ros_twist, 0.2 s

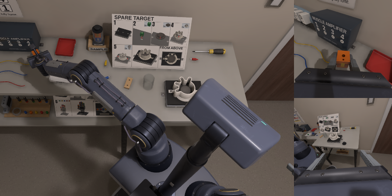R 355 -295 343, 36 81 -46, 88 -45 -11, 110. L 23 976 71, 19 84 -52, 97 -22 0, 34. Base. Camera -274 3 1236, 40 28 -87, 69 -72 9

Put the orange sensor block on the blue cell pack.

right_twist: {linear: {x: 0.000, y: 0.000, z: 0.000}, angular: {x: 0.00, y: 0.00, z: 0.00}}
right_gripper: {position: 0.110}
left_twist: {linear: {x: -0.004, y: -0.001, z: 0.033}, angular: {x: 0.00, y: 0.00, z: 0.00}}
left_gripper: {position: 0.024}
cmd_vel: {linear: {x: 0.000, y: 0.000}, angular: {z: 0.00}}
